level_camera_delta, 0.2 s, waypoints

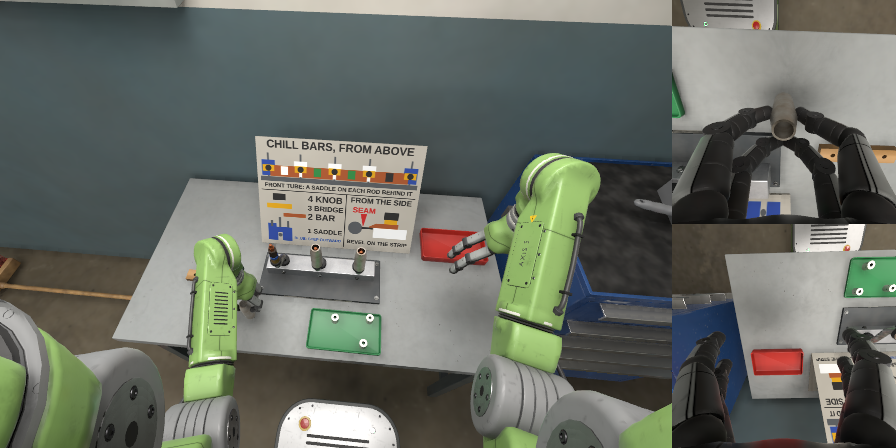R 326 590 307, 0 100 0, -100 0 9, 126, tips 18 -74 147, 18 74 147, -18 74 147, -18 -74 147. L -240 802 305, 0 100 0, -100 0 8, 21, tips 18 18 146, 18 -19 146, -18 -5 146, -18 4 147. Base. Head 5 55. Camera 1632, 0 82 57, 100 0 0

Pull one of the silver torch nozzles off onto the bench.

R500500500 L501503500500500500485t500471484i498541475m500540469r500459467 B500500500 E501500
